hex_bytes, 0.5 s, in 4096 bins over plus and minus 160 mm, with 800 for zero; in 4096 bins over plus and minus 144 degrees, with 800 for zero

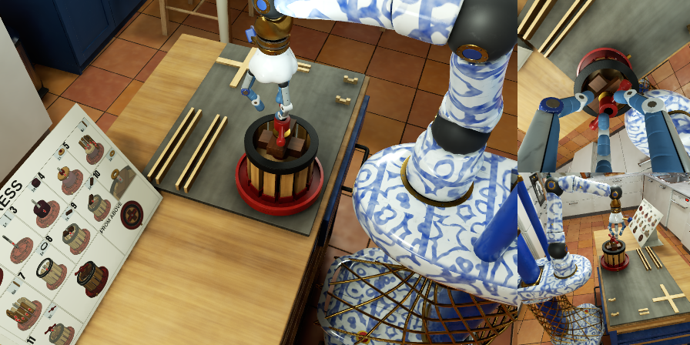R 29 685 710, 2 100 1, 100 -2 -4, 35, tips 0 -25 147, 22 13 147, -23 13 147. Base. Camera 938, 0 79 62, 100 0 0

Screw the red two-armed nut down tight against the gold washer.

8B57487FE80A7F9800E408008628007A77CC8018577CB801800800800
